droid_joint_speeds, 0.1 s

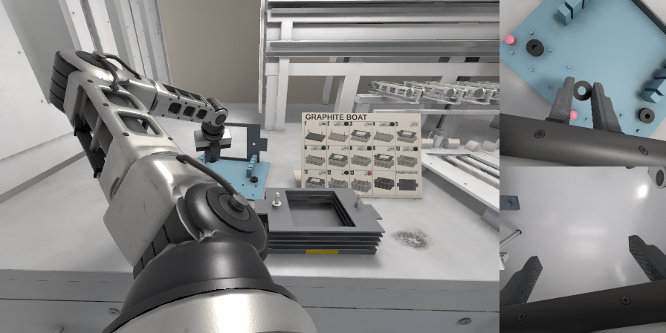R joints 95 19 68 110 79 107 49, 160 -554 1023, 0 0 -100, 0 100 0, 110. L joints 54 132 -82 92 86 -56 -114, 79 755 950, -6 48 -88, 99 10 -2, 22. Torso joints 358. Base. Head 77 28. Camera 61 89 1259, 20 86 -47, 97 -23 0

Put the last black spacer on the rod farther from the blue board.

[0.00, 0.00, 0.00, 0.00, 0.00, 0.00, 0.00, 0.00, -0.14, 0.07, 0.51, 0.55, 0.04, -0.29, 0.14, 1.00, 0.000, 0.000, 0.000, 0.00, 0.00, 0.00]
